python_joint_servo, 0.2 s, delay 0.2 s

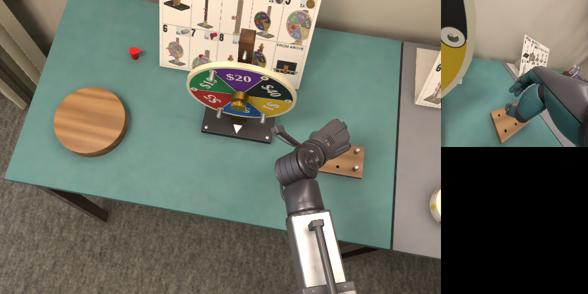R joints -2 85 110 131 59 -94, 758 -97 150, 31 -13 -94, 41 -87 26, 25, tips 15 27 122, 24 67 123, 7 67 122, -8 32 78, -19 32 70. Torso joints 703. Base. Camera 422 194 1131, 32 -3 -95, -11 -99 0
arm.servo_j([-0.032, 1.491, 0.110, 2.286, 1.022, -1.644])
arm.gripper.move(0.025)
arm.move_thumb(0.015, 0.027, 0.122)
arm.move_index(0.024, 0.067, 0.123)
arm.move_middle(0.007, 0.067, 0.122)
arm.move_ring(-0.008, 0.032, 0.078)
arm.move_little(-0.019, 0.032, 0.070)
torso.move(0.703)
base.move(0.000, 0.000, 0.000)

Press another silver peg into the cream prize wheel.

arm.servo_j([0.097, 1.468, 0.151, 2.521, 1.090, -1.954])
arm.move_ring(-0.009, 0.031, 0.077)
arm.move_little(-0.018, 0.032, 0.070)
